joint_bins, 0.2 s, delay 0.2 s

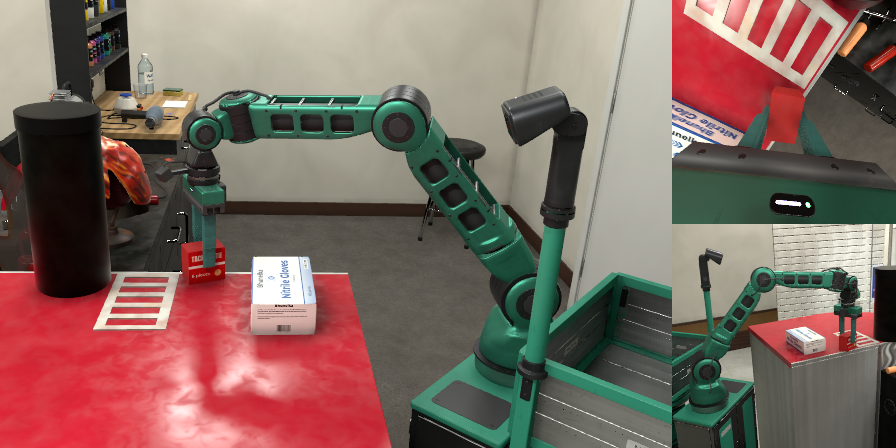R joints -42 34 -16 69 -34 75 -6, 804 346 997, 0 0 -100, 93 -38 0, 48. Camera -268 1247 1616, 58 -73 -36, -77 -64 5

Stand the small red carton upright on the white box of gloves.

133 126 137 121 128 138 131 83
